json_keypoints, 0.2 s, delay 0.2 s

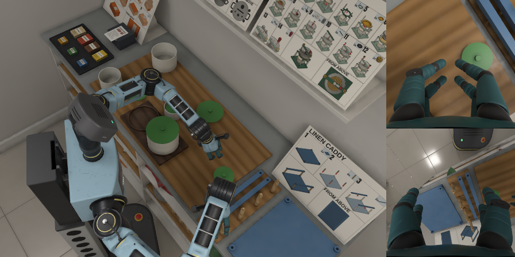R 420 -250 274, 0 0 -100, 0 100 0, 112, tips 19 -66 131, 19 66 131, -19 66 131, -19 -66 131. L 542 94 91, 39 -7 -92, -18 -98 0, 15, tips 19 15 131, 19 -16 131, -19 -15 131, -19 15 131. Base. Camera 189 -650 1492, 17 53 -83, 97 -25 4
{"right": {"points": [420.4, -249.4, 394.5, 420.2, -315.5, 274.6, 420.2, -183.8, 274.3], "thumb": [18.6, -65.9, 131.1], "index": [18.6, 65.7, 131.2], "middle": [-18.6, 65.7, 131.2], "ring": [-18.6, -65.7, 131.2]}, "left": {"points": [495.0, 102.2, 201.6, 538.4, 76.3, 91.3, 544.9, 110.8, 91.4], "thumb": [18.6, 15.5, 131.1], "index": [18.6, -15.8, 131.0], "middle": [-18.6, -15.4, 130.8], "ring": [-18.6, 15.4, 130.8]}, "base": [0.0, 0.0, 0.000]}

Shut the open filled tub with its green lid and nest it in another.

{"right": {"points": [420.4, -250.2, 394.3, 420.2, -316.2, 274.4, 420.1, -184.5, 274.2]}, "left": {"points": [524.2, 19.9, 180.1, 568.5, -6.5, 70.4, 575.0, 27.6, 70.3], "thumb": [18.6, 15.1, 131.0], "index": [18.6, -15.9, 130.9], "middle": [-18.6, -15.4, 130.9], "ring": [-18.6, 15.4, 130.9]}, "base": [-0.1, -0.1, 0.000]}
